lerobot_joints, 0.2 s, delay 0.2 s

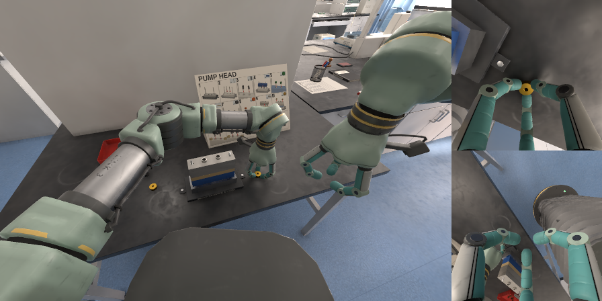R joints 102 48 -70 133 -112 133 82, 328 -208 1031, 0 0 -100, -76 65 0, 24, tips 0 -20 132, 18 10 133, -17 10 132. L joints 88 -3 -96 76 -122 101 44, 488 -99 835, 0 1 -100, 100 -8 0, 19, tips 0 16 146, 16 -9 146, -16 -9 146. Torso joints 296. Base. Head 3 45. Camera 107 2 1333, 70 4 -71, 5 -100 0
{"right_j1.pos": 102.0, "right_j2.pos": 48.4, "right_j3.pos": -69.8, "right_j4.pos": 133.4, "right_j5.pos": -112.4, "right_j6.pos": 132.7, "right_j7.pos": 81.5, "right_grip.pos": 17, "right_thumb_x.pos": 0.0, "right_thumb_y.pos": -20.1, "right_thumb_z.pos": 132.2, "right_index_x.pos": 17.8, "right_index_y.pos": 10.0, "right_index_z.pos": 132.9, "right_middle_x.pos": -17.2, "right_middle_y.pos": 10.0, "right_middle_z.pos": 132.3, "left_j1.pos": 88.2, "left_j2.pos": -3.1, "left_j3.pos": -96.4, "left_j4.pos": 76.3, "left_j5.pos": -121.7, "left_j6.pos": 100.7, "left_j7.pos": 43.9, "left_grip.pos": 13, "left_thumb_x.pos": 0.0, "left_thumb_y.pos": 16.2, "left_thumb_z.pos": 146.3, "left_index_x.pos": 15.6, "left_index_y.pos": -9.4, "left_index_z.pos": 146.3, "left_middle_x.pos": -15.7, "left_middle_y.pos": -8.9, "left_middle_z.pos": 146.3, "t1.pos": 295.6, "forward.pos": 0.0, "left.pos": 0.0, "turn_left.pos": 0.0, "pan.pos": 3.0, "tilt.pos": 45.0}

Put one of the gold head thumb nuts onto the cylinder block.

{"right_j1.pos": 102.0, "right_j2.pos": 48.4, "right_j3.pos": -69.8, "right_j4.pos": 133.4, "right_j5.pos": -112.4, "right_j6.pos": 132.7, "right_j7.pos": 81.6, "right_grip.pos": 17, "right_thumb_x.pos": 0.0, "right_thumb_y.pos": -20.2, "right_thumb_z.pos": 132.2, "right_index_x.pos": 17.8, "right_index_y.pos": 9.7, "right_index_z.pos": 133.0, "right_middle_x.pos": -16.5, "right_middle_y.pos": 9.8, "right_middle_z.pos": 132.3, "left_j1.pos": 93.2, "left_j2.pos": -2.5, "left_j3.pos": -92.9, "left_j4.pos": 77.2, "left_j5.pos": -120.0, "left_j6.pos": 106.2, "left_j7.pos": 53.4, "left_grip.pos": 3, "left_thumb_x.pos": 0.0, "left_thumb_y.pos": 7.8, "left_thumb_z.pos": 142.8, "left_index_x.pos": 5.2, "left_index_y.pos": -3.3, "left_index_z.pos": 141.1, "left_middle_x.pos": -5.5, "left_middle_y.pos": -3.2, "left_middle_z.pos": 141.5, "t1.pos": 295.7, "forward.pos": 0.0, "left.pos": 0.1, "turn_left.pos": 0.0, "pan.pos": 3.0, "tilt.pos": 45.0}
